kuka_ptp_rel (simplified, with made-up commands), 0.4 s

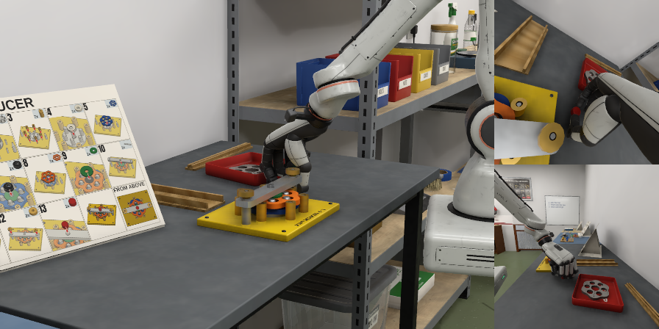R joints -2 -3 142 -71 29 88, 498 -54 0, -1 0 -100, 79 -62 -1, 8, tips 25 46 154, 25 89 157, 9 62 106, -14 57 94, -30 55 85. Torso joints 450. Base. Camera 159 1693 501, 23 -94 -24, -97 -24 0

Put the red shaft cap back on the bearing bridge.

GRIP(0.0)
SET_thumb({thumb_x 1.6, thumb_y 14.9, thumb_z -7.8})
SET_index({index_x 3.1, index_y -15.8, index_z -9.1})
SET_middle({middle_x 0.0, middle_y -0.6, middle_z -4.8})
SET_ring({ring_x 0.0, ring_y 0.5, ring_z -3.6})
SET_little({little_x 0.2, little_y 1.0, little_z -3.7})
